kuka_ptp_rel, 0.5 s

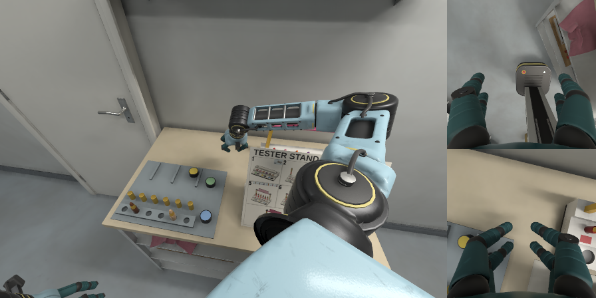R joints 88 96 -107 113 -123 62 -17, 421 -512 145, 30 -30 -91, -70 -71 0, 27, tips 19 -21 131, 19 22 131, -19 22 131, -19 -22 131. L joints 49 47 -67 119 -118 96 -24, 383 149 119, 0 0 -100, 0 -100 0, 112, tips 19 66 131, 19 -66 131, -19 -66 131, -19 66 131. Torso joints 813. Base. Head -50 45. Camera 105 -64 666, 45 -55 -70, -77 -64 0

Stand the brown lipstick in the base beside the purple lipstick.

R: PTP_REL {A1 -3.04, A2 -12.88, A3 1.85, A4 2.22, A5 -2.57, A6 -3.02, A7 -3.87}
R: GRIP(27.7)
